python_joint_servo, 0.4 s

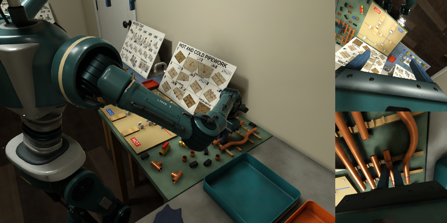R joints 29 57 -34 76 63 -83 29, 447 -474 26, 0 0 -100, -40 -92 0, 14. L joints 120 7 -76 70 -66 115 -108, 417 1 511, 0 0 -100, 0 100 0, 110. Torso joints 470. Base. Camera -301 -658 683, 70 43 -58, 53 -85 1
right.servo_j([0.511, 1.000, -0.596, 1.329, 1.093, -1.456, 0.504])
right.gripper.move(0.014)
left.servo_j([2.088, 0.131, -1.318, 1.226, -1.152, 2.014, -1.883])
left.gripper.move(0.110)
torso.move(0.470)
base.move(0.000, 0.000, 0.000)

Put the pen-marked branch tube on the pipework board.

right.servo_j([0.522, 1.026, -0.581, 1.372, 1.110, -1.495, 0.521])
right.gripper.move(0.000)
left.servo_j([2.088, 0.131, -1.318, 1.227, -1.152, 2.014, -1.883])
